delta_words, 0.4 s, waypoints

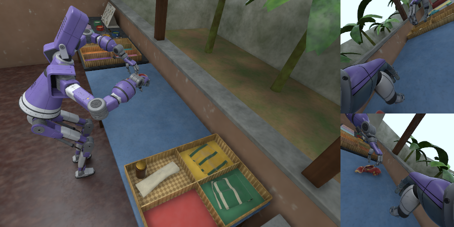R -113 783 1154, 9 95 30, 26 -31 91, 40, tips 15 20 124, 21 74 125, 4 75 125, -13 75 121. L -237 853 1466, 16 99 -6, -93 17 33, 39, tips 15 -20 124, 21 -74 125, 4 -74 125, -13 -75 122. Base. Camera 1025, 7 66 75, 99 -11 0

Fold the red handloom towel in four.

R right 0 open 1t500500500i500499500r500499500 L open 1t500500500i500500500m500500500r500500500 B500543500
